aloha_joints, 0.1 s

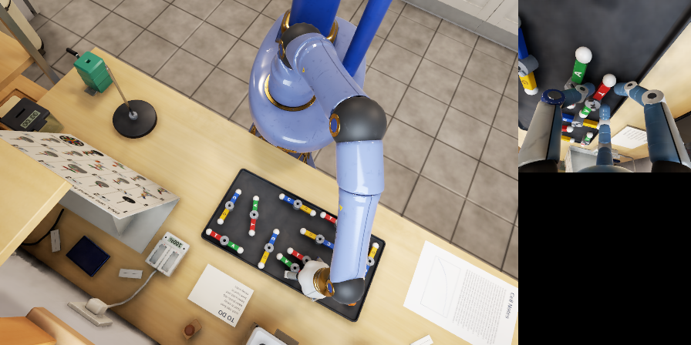R joints -28 59 -8 75 -3 55 48, 557 172 26, -9 -21 -97, 93 -38 0, 34, tips 0 -25 147, 21 12 147, -21 12 146. Torso joints 550. Base. Camera 677 28 961, -38 -5 -92, -28 96 6
[-0.492, 1.038, -0.137, 1.309, -0.051, 0.965, 0.832, 0.24, 0.000, -0.025, 0.147, 0.021, 0.012, 0.147, -0.021, 0.012, 0.146, 0.550, 0.000, 0.000, 0.000]

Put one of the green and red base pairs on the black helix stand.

[-0.492, 1.046, -0.137, 1.308, -0.051, 0.955, 0.833, 0.17, 0.000, -0.019, 0.147, 0.016, 0.010, 0.147, -0.018, 0.010, 0.146, 0.550, 0.000, 0.000, 0.000]
